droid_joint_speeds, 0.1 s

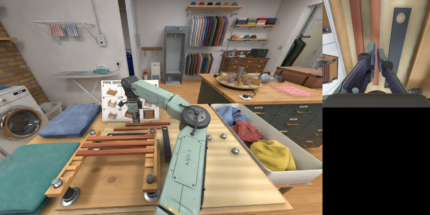R joints 47 103 -83 82 -77 99 -38, 794 -45 82, 0 0 -100, -96 26 0, 4. Torso joints 618. Base. Camera 241 -28 510, 81 -26 -52, -31 -95 0

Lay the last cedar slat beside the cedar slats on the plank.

[-0.02, -0.02, -0.02, -0.03, -0.02, -0.01, -0.02, 0.74, 0.000, 0.000, 0.000, 0.00]
